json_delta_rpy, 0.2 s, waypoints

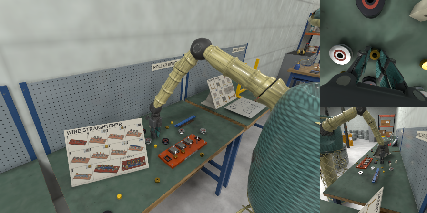R 797 -312 21, 0 0 -100, -35 -94 0, 25. Base. Camera 290 603 808, 41 -79 -46, -88 -47 2

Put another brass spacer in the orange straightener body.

{"arm": {"position": {"x": -4.6, "y": 0.1, "z": 25.5}, "grip": 0.14}}
